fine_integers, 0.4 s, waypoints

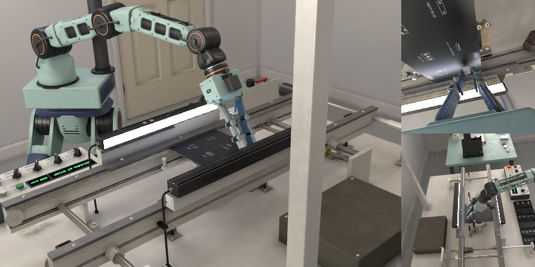R 543 674 162, 39 39 -84, -71 71 0, 19. Camera 1721 692 732, -90 -10 -42, -9 99 -4
54266,67447,16160,-9920,23926,2935,1911

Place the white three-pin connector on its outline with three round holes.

54264,67455,15715,-9920,23929,2933,1535
